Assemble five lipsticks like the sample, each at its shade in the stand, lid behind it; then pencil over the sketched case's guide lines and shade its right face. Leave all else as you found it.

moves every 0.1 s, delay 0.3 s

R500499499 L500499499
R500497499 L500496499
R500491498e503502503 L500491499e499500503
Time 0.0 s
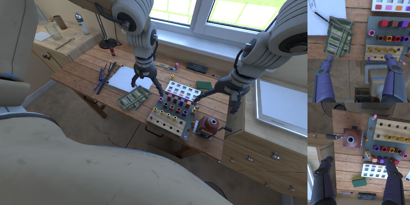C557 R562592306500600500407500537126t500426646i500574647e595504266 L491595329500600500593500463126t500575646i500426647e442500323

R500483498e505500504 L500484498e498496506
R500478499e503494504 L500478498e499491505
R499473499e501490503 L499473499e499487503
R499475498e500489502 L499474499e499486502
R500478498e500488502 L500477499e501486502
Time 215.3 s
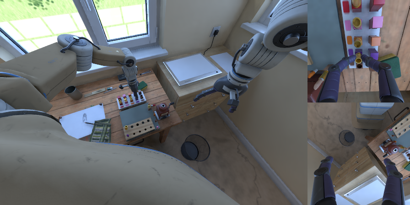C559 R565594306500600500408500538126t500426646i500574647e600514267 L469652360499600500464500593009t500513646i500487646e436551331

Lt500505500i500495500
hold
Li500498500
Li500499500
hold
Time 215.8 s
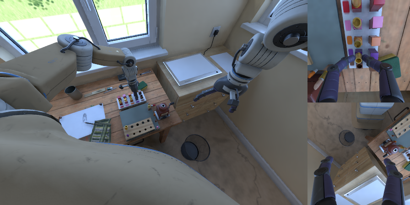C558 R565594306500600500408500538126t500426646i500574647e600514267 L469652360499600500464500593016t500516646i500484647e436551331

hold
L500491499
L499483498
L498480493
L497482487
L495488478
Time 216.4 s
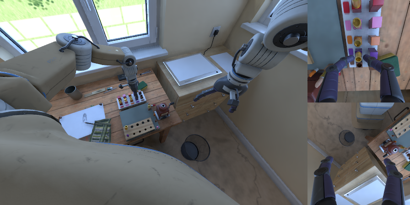C559 R565594306500600500408500538126t500426646i500574647e600514267 L469651361500600500464500593021t500519646i500481647e435551331

L495494470
L494498465
L495499464
L495499465
L494498466
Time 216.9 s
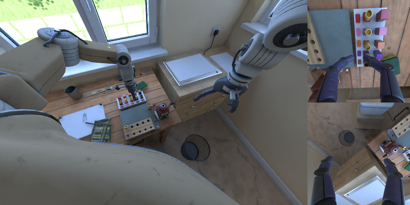C559 R565594306500600500408500538126t500426646i500574647e600514267 L467644350499600501464499593021t500519646i500481647e427546331

L494498465
L495499466
L495499466e495501498
L494499466
L494499465
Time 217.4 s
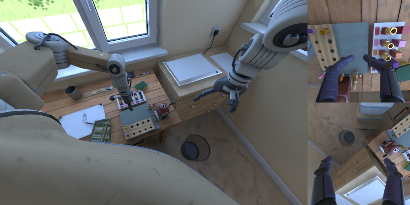C558 R566594306500600500408500538126t500426646i500574647e600514267 L464644332500600501464499593021t500519646i500481647e418548329

L494499465
L494499465
L494500467
L494506473
L496512481
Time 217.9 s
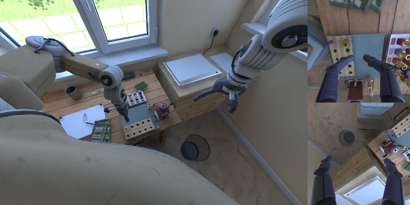C558 R566595306500600500408500538126t500426646i500574647e600514268 L460645314500600500464499593021t500519646i500481647e416550328

L499511489
L500507495
L501505498
L501504499
L500504499
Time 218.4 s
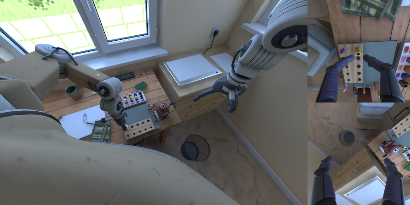C558 R566595306500600500408500538126t500426646i500574647e600514268 L458650304499600500464500593021t500519646i500481647e416556326

L500503499
hold
hold
hold
L501503498e502500501
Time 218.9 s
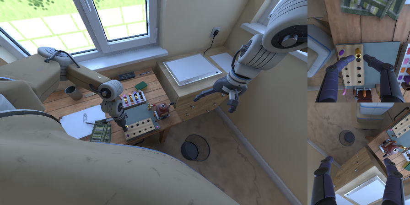C558 R566595306500600500408500538126t500426646i500574647e600514268 L458652304499600500464500593021t500519646i500481647e416558326

L500507498
L500506498
L500504499
L501504499
L501504499
L500503499
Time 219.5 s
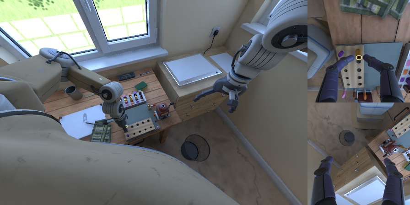C558 R566595306500600500408500538126t500426646i500574647e600514268 L458655304499600500464500593021t500519646i500481647e417559325

L500502499
L500501499
hold
hold
hold
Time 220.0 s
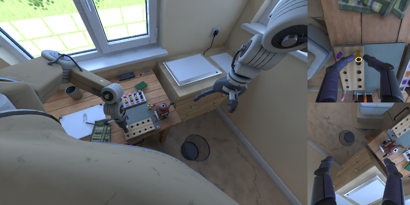C558 R566595306500600500408500538126t500426646i500574647e600514268 L458657304499600500464500593021t500519646i500481647e416561325

L500498498t500495500i500505500
hold
L501498498t500495500i500505500
Lt500495500i500506500
Lt500498499i500504498
Lt500496498i500508497
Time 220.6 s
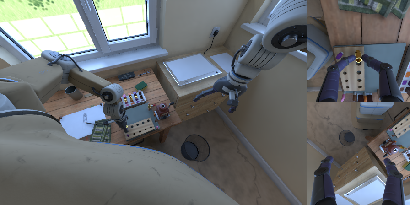C558 R566595306500600500408500538126t500426646i500574647e600514268 L458658304499600500464500593015t500516646i500484647e416561325

L500499499
Lt500494498i500508497
hold
hold
L500498498
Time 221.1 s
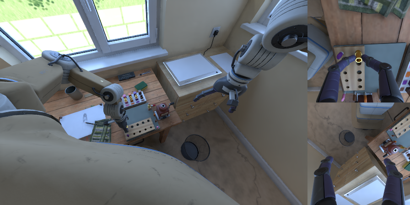C558 R566595306500600500408500538126t500426646i500574647e600514268 L458658304499600500464500593012t500514646i500486647e417561325

L499498497
L498499497
L498499498
L499498498
L499498498
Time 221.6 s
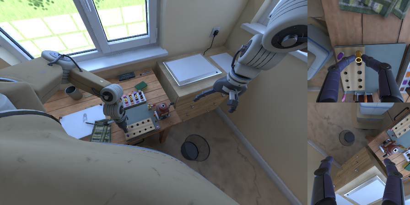C558 R566595306500600500408500538126t500426646i500574647e600514268 L458657303500600500464500593011t500514646i500486647e416561325

L499498498
hold
hold
hold
L501490499
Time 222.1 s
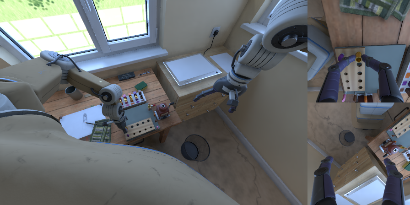C558 R566595306500600500408500538126t500426646i500574647e600514268 L457657303500600500464500593011t500514646i500486647e415561324

L501481499
L500477499
L500478499
L503480505
L505482512
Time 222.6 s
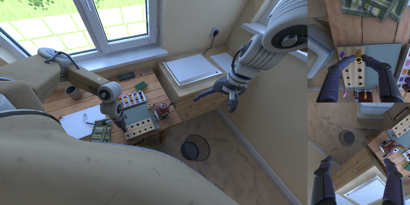C558 R566595306500600500408500538126t500426646i500574647e600514268 L457652303500600500464500593011t500514646i500486647e415559325

L508489519
L510496525
L511499528
L511499528
L511498529e508493504
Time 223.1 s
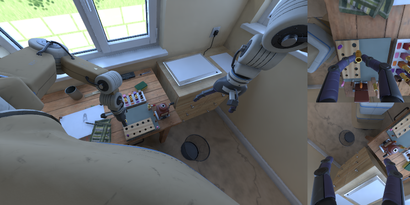C558 R566595306500600500408500538126t500426646i500574647e600514268 L459644310500600500464500593011t500514646i500486647e416552327

L511498528
L512498529
L511499529
L510498530
L511497530
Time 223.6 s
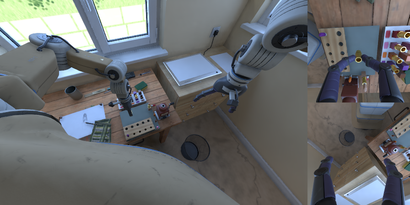C558 R566595306500600500408500538126t500426646i500574647e600514268 L465645324499600499464500593011t500513646i500486647e419549329

L511497528
L511498528
L511498528
L511498528
L511498529
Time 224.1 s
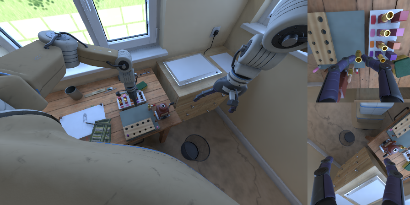C558 R566595306500600500408500538126t500426646i500574647e600514268 L471644342499600499464501593011t500513646i500486647e426548330

L511498530
L511500529
L509502525
L505502514
L502502504
